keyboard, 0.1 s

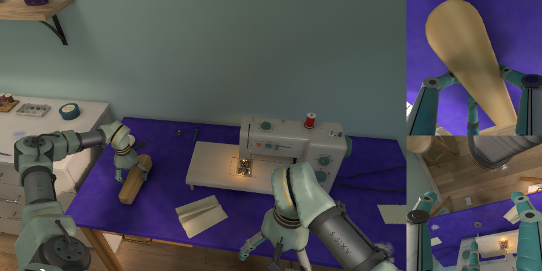R 137 640 297, 0 100 0, -56 0 83, 142, tips 0 -82 147, 71 41 147, -71 41 147. L -339 903 748, 0 100 0, 98 0 -19, 54, tips 0 54 146, 20 -17 144, -20 -16 144. Camera 1675, -4 68 73, 100 5 0

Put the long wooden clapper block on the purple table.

L> f1 x15
